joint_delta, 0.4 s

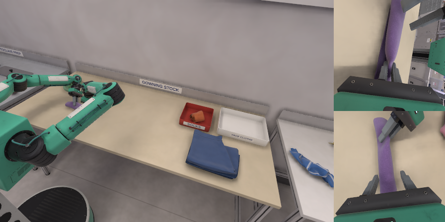R joints 111 26 -120 96 -68 47 -31, 632 -38 70, 13 36 -92, 99 -3 12, 64. L joints 91 14 -114 47 -32 103 -54, 640 91 31, -69 -34 -64, -69 2 73, 10. Torso joints 532. Base. Camera -236 -860 901, 76 18 -62, 29 -96 7

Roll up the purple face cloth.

L468454501395518586492497 B500500500
